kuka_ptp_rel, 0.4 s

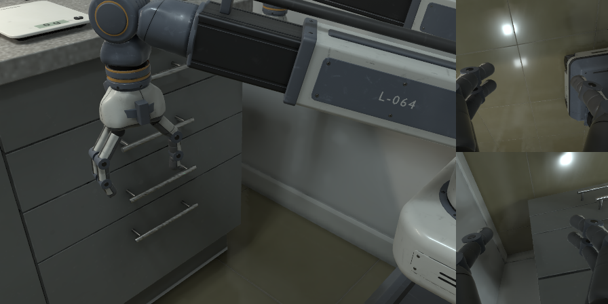R joints -9 98 189 3 -95 -72, 657 -58 242, 5 6 -100, 14 99 7, 93, tips 0 -58 146, 12 53 147, -12 53 147. L joints 35 103 107 0 -103 43, 472 464 274, 0 0 -100, -21 -98 0, 94, tips 0 58 146, 12 -53 147, -12 -53 147. Torso joints 351. Camera -41 794 667, 60 -61 -51, -71 -70 0

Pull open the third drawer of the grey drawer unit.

R: PTP_REL {A1 -2.92, A2 -2.36, A3 -26.3, A4 3.24, A5 7.63, A6 14.12}
R: GRIP(65.7)
R: SET_thumb({thumb_x 0.0, thumb_y 9.5, thumb_z -0.1})
R: SET_index({index_x 0.0, index_y -14.8, index_z -0.2})
R: SET_middle({middle_x 0.0, middle_y -14.8, middle_z -0.2})
L: PTP_REL {A1 1.76, A2 -1.48, A3 -15.7, A4 0.01, A5 1.44, A6 -16.67}
L: GRIP(67.6)
L: SET_thumb({thumb_x 0.0, thumb_y -9.4, thumb_z 0.1})
L: SET_index({index_x 0.0, index_y 13.4, index_z 0.0})
L: SET_middle({middle_x 0.0, middle_y 13.4, middle_z 0.0})
